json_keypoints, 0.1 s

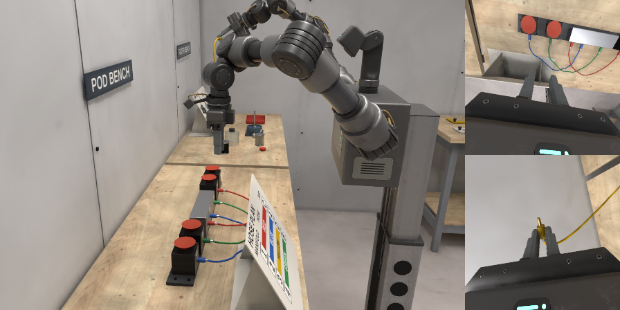R 618 -430 649, 83 -17 -53, -51 15 -85, 13. L 507 295 376, 0 0 -100, -2 -100 0, 28. Base. Camera 323 1368 733, 13 -94 -33, -99 -13 0
{"right": {"points": [517.6, -410.3, 712.4, 626.1, -432.7, 663.5, 609.2, -427.7, 635.0]}, "left": {"points": [507.4, 294.8, 495.7, 506.7, 270.7, 375.6, 507.7, 319.1, 375.7]}, "base": [0.0, 0.0, 0.000]}

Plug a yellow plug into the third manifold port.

{"right": {"points": [517.5, -410.3, 712.5, 622.7, -431.6, 658.0, 612.4, -428.6, 640.8]}, "left": {"points": [507.4, 294.8, 495.7, 506.6, 270.7, 375.7, 507.6, 319.1, 375.7]}}
